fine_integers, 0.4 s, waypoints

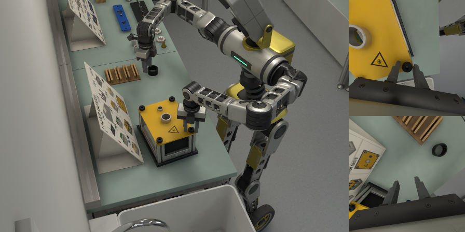R 320 -380 172, 0 0 -100, -85 -53 0, 40. L 388 30 146, 0 0 -100, -69 73 0, 33. Base. Camera 1179 963 1475, -42 -56 -72, -80 61 0
31972,-38015,17211,-27480,15166,43,4039,38767,2956,14627,11612,-29150,2,3348,0,0,0

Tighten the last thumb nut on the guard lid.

31984,-38012,17219,-27480,15165,37,4039,38761,2976,14634,12238,-28896,32,48,0,2,3
